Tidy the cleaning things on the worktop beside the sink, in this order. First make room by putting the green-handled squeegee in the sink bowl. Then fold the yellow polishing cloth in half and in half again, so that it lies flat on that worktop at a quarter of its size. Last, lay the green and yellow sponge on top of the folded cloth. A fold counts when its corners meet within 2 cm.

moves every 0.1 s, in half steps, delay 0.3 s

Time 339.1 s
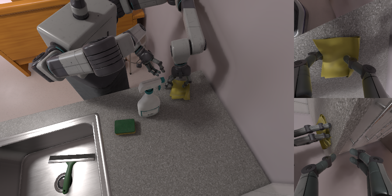C562 R520670383570557458451582529032t500475645i512524647m488524646e467584330 L548666355522597487596476485063t500509645i512446647m488412640e536599456

L494498492500518500500
L492498492500522500500
L492498490500524498500
L492498490500526498500
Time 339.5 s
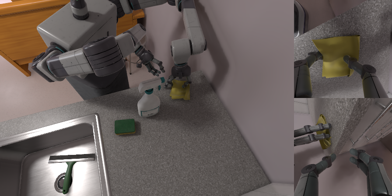C562 R520670383570557458451582529032t500475645i512524647m488524646e467584330 L548666354521597486595477478063t500509645i512446647m488412640e536599456

L490498489500528500500
L490498489498530500500
L490498489498530500500
L488498491500530500500
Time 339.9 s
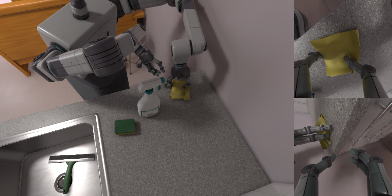C562 R520670383570557458451582529032t500475645i512524647m488524646e467584330 L546666352518597483589477461063t500509645i512446647m488412640e537601456

L489498493500528500500
L489498493500524500500
L489498493498522500500
L489498493498520500500
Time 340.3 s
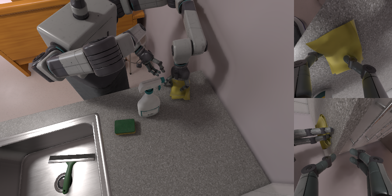C562 R520670383570557458451582529032t500475645i512524647m488524646e467584330 L545666351514597479580477445063t500509645i512446647m488412640e537602456

L493498496500512498500
L496498499
L498498500500502500500
hold
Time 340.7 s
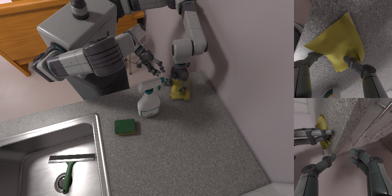C562 R520670383570557458451582529032t500475645i512524647m488524646e467584330 L543666349511597477570476433063t500509645i512446647m488412640e538604457

hold
L494498499500508498500
L491498496500516498500
L487498495500522500500
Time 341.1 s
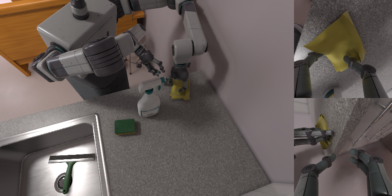C562 R520670383570557458451582529032t500475645i512524647m488524646e467584330 L543666349510597477570477432063t500509645i512446647m488412640e538604457

L487498495498526500500
L487498495498528500500
L484498496500530500500
L484498496500532500500
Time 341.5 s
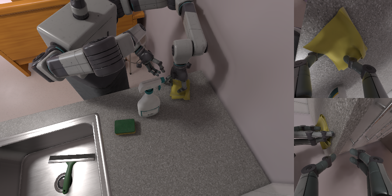C562 R520670383570557458451582529032t500475645i512524647m488524646e467584330 L541666349507597476559476423063t500509645i512446647m488412640e538606457

L484498496500532500500e501506496
L484498496500534500500
L482498498500534500500
L482498498498532500500
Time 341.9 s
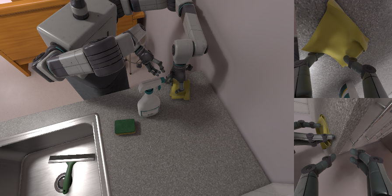C562 R520670383570557458451582529032t500475645i512524647m488524646e467584330 L539666348502597475543476413063t500509645i512446647m488412640e538607456

L484498500498532500500
L485498501500530500500
L487498501500526500500
L487498501500524500500
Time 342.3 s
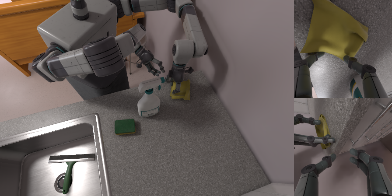C562 R520670383570557458451582529032t500475645i512524647m488524646e467584330 L535666348496597475519476405063t500509645i512446647m488412640e539609456

L487498501500520500500
L492498500500512500500
hold
hold
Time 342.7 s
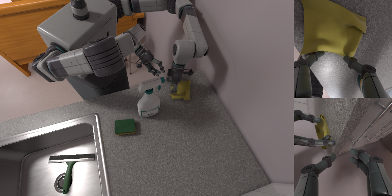C562 R520670383570557458451582529032t500475645i512524647m488524646e467584330 L533666348492597476502477403063t500509645i512446647m488412640e539610456

hold
hold
L497498497
hold
L497498497
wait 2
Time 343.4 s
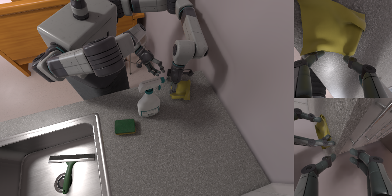C562 R520670383570557458451582529032t500475645i512524647m488524646e467584330 L533666348491597477501477403063t500509645i512446647m488412640e539611455

L496498499t500506500
hold
Lt500506500
Lt500506500
hold
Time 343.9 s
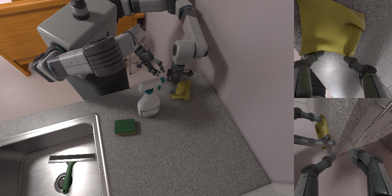C562 R520670383570557458451582529032t500475645i512524647m488524646e467584330 L533666348491597477501477403067t500513645i512446647m488412640e539611455

hold
hold
hold
hold
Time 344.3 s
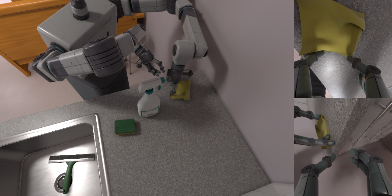C562 R520670383570557458451582529032t500475645i512524647m488524646e467584330 L533666348491597477500477403073t500519645i512446647m488412640e539611455

Lt500494501
hold
Lt500494500
Lt500493499
Lt500495499
hold
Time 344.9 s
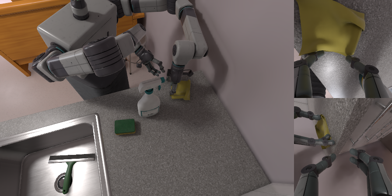C562 R520670383570557458451582529032t500475645i512524647m488524646e467584330 L533666348491597477500477403067t500513646i512446647m488412640e539611455

Lt500499500
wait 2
L497502497507500497500
L497504495514500495500
L496506493517500496500
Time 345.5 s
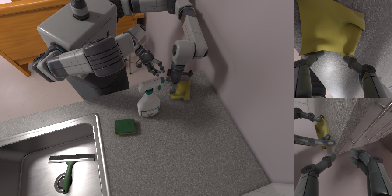C562 R520670383570557458451582529032t500475645i512524647m488524646e467584330 L533666348491597477501477403063t500509645i512446647m488412640e539611455

L497506493519500498500
L497506493518500500500
L497506495516500500500
L497504497513500499500
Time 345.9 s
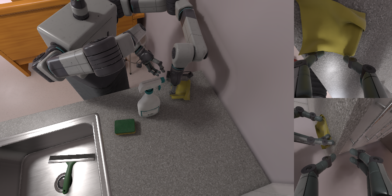C562 R520670382570557458451582529032t500475645i512524647m488524646e467584330 L533668347493599486500486401063t500509645i512446647m488412640e537609448

L497502497508500500500
L499500498506498499500
L498500500506500499500
hold
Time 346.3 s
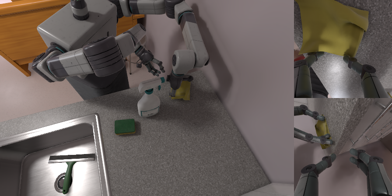C562 R520670382570557458451582529032t500475645i512524647m488524646e467584330 L533669346493600497500497400063t500509645i512446647m488412640e535608442

L498498500500500500500
hold
hold
hold
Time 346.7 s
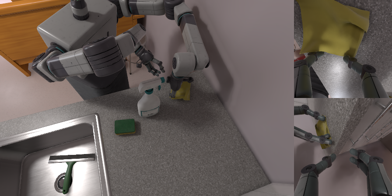C562 R520670382570557458451582529032t500475645i512524647m488524646e467584330 L533669346493600500500500400063t500509645i512445647m488412640e535608440

L498500500
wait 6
Li500495500
hold
Li500495500
Li500495500
hold
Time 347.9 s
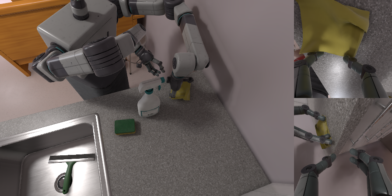C562 R520670382570557458451582529032t500475645i512524647m488524646e467584330 L533670346493600500501500400064t500509645i512442647m488412640e535608440

Li500496500
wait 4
L498498501496500499500
L498496501494500501500
hold
L498498501
